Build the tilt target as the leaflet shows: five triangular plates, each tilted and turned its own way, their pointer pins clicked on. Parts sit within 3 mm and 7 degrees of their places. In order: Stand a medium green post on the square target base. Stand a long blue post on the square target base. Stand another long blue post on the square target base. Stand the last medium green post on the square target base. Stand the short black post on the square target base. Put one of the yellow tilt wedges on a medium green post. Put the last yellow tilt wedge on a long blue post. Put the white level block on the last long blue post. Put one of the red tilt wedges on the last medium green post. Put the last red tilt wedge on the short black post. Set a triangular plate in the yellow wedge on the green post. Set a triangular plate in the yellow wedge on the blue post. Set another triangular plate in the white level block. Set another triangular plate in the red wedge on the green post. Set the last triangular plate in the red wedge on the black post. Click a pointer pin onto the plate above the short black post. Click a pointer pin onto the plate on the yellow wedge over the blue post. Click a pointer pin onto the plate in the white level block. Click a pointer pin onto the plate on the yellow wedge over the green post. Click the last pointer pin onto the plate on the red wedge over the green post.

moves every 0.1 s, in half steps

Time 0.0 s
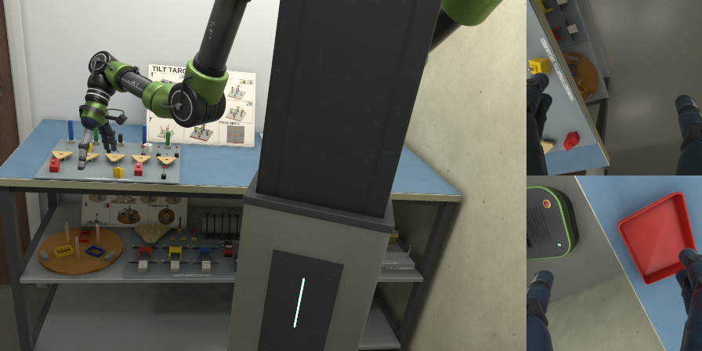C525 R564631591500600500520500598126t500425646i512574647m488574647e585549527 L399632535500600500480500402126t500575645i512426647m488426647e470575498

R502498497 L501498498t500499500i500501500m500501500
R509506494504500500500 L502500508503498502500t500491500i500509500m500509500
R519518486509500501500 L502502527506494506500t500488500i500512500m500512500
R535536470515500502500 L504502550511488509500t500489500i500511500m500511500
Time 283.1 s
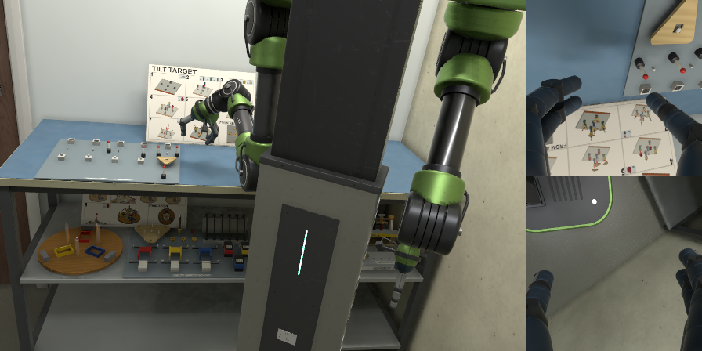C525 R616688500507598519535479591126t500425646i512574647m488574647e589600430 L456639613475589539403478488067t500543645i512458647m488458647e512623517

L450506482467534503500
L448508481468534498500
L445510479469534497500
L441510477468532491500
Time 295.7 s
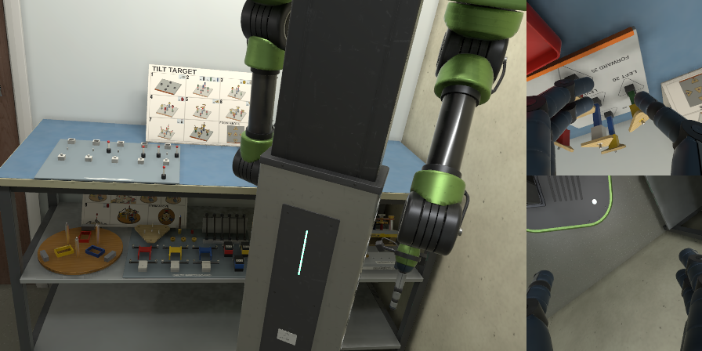C525 R616689500507598519535479591126t500425646i512574647m488574647e589600430 L537636624494587548407477529042t500530645i512471647m488471647e508623527

L379494451472500496500t500497499i500503499m500502499
L378494453473500497500t500498500i500503500m500502500
L378494453473500497500t500498500i500502500m500501500
L378496453471500498500t500494499i500505499m500505499
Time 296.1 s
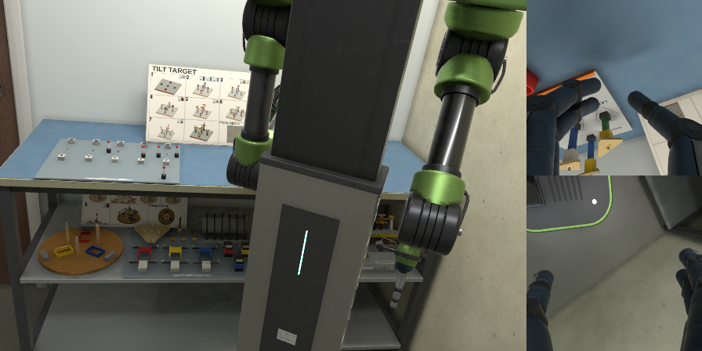C525 R616688500507598519535479591126t500425646i512574647m488574647e589600430 L513635614498595531407487534027t500523645i512478647m488478646e505623518

L377496455469498500500t500499500i500501500m500501500
L377498455469500500500t500497499i500503499m500503499
L379498456469500500500t500500501i500500501m500501501
L388498460472500499500t500498500i500501500m500501500
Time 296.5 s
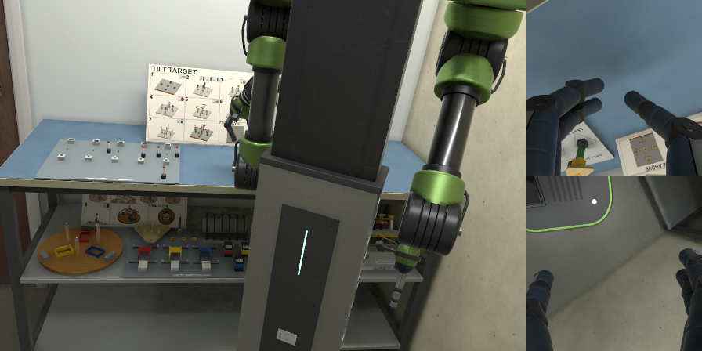C525 R616688500507598519535479591126t500425646i512574647m488574647e589600430 L492635605500599513407495535021t500519645i512481646m488481646e508623517

L399498462475498498500t500495499i500503499m500503499
L419500467483498501500t500501500i500501500m500501500
L438502475489500502500
L465502485t500503501i500499501
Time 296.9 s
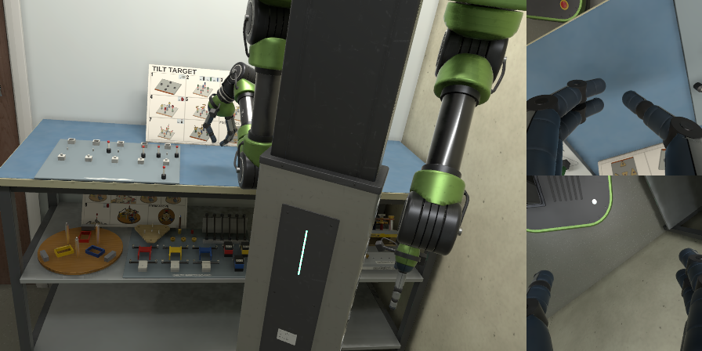C525 R616688500507598519535479591126t500425646i512574647m488574647e589600430 L476635599500600501406500535019t500518645i512482646m488482646e510623520

L485500493497500501500
hold
hold
L500500500
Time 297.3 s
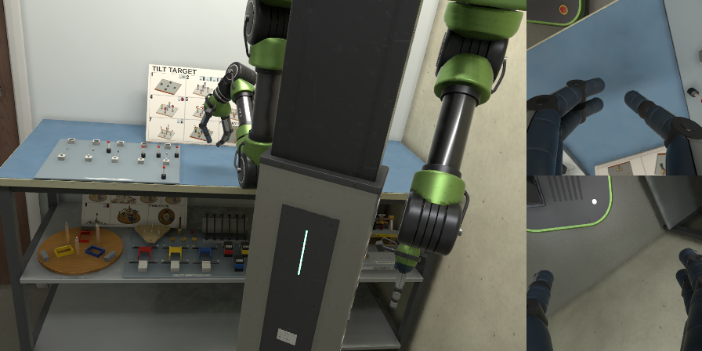C525 R616688500507598519535479591126t500425646i512574647m488574647e589600430 L474635598500600500406500535021t500520645i512482647m488482646e510623520

B501499500
B506492500
B513480500
B519470500
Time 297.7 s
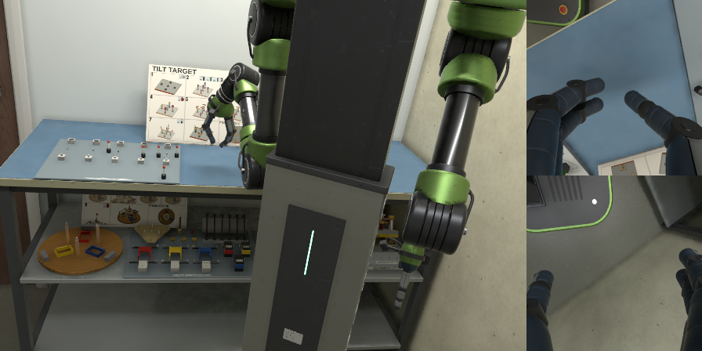C525 R619688500508598519535479591126t500425646i512574647m488574647e593600431 L477635598501600500406501535021t500520645i512482647m488482646e515623521

B520469500
B516477500
hold
hold
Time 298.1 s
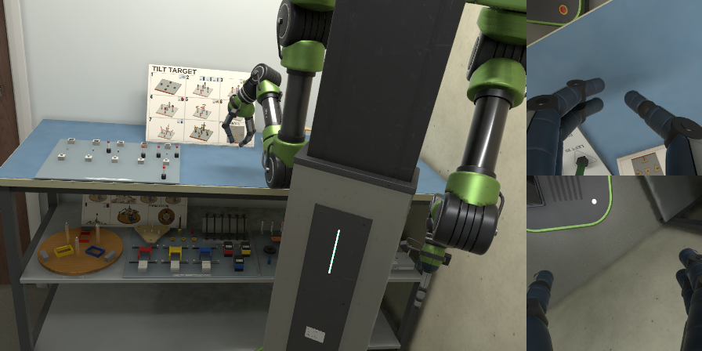C525 R633689504506598519535480591126t500425646i512574647m488574647e605600434 L493635602499600500406499535021t500520645i512482647m488482646e526623524

hold
hold
hold
hold
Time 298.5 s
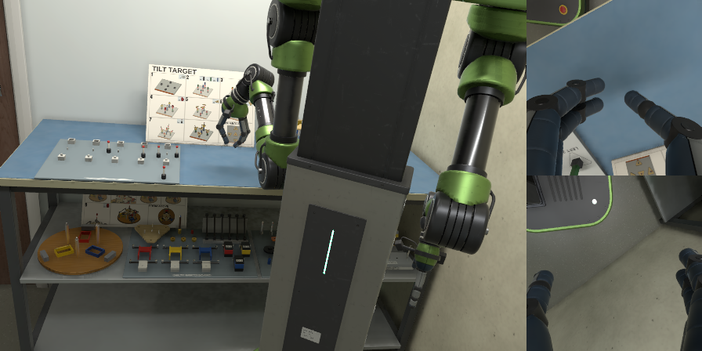C525 R630688503508598519535479591126t500425646i512574647m488574647e604600433 L489635601500600500406500535021t500520645i512482647m488482646e526623524

hold
hold
hold
hold
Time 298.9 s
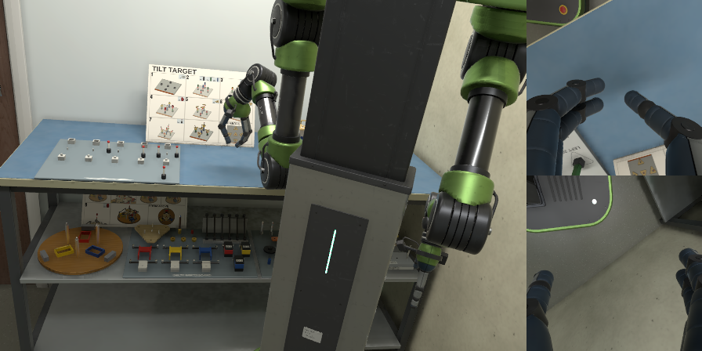C525 R631688503507598519535479591126t500425646i512574647m488574647e604600433 L490635601500600500406500535021t500520645i512482647m488482646e526623524

hold
hold
L490502494
L474504486500498500500
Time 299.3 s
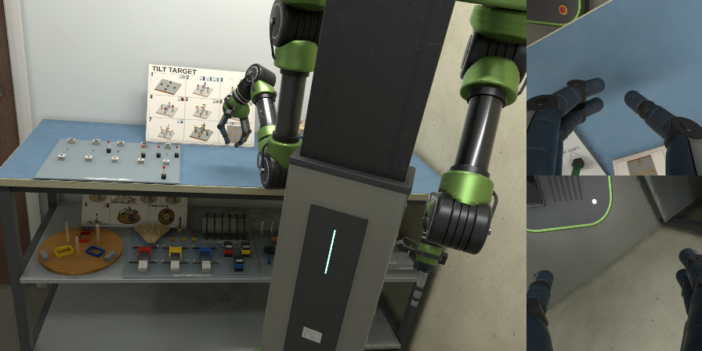C525 R631688503507598519535479591126t500425646i512574647m488574647e604600433 L489635601500600500406500535021t500520645i512482647m488482646e526623524

L451508473500494500500
L433510464501486498500
L412512451501476498500
L396512443499468497500
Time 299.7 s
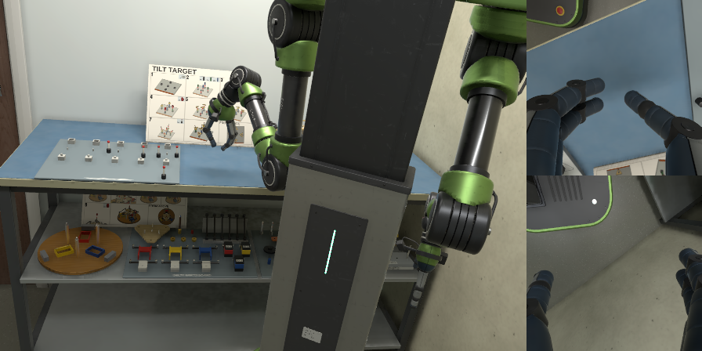C525 R631688503507598519535479591126t500425646i512574647m488574647e604600433 L479637595502600500404501528021t500520645i512482647m488482646e528623523

L385512439499464497500
L381512438499462497500
L379514440499462497500
L380516443498462496500
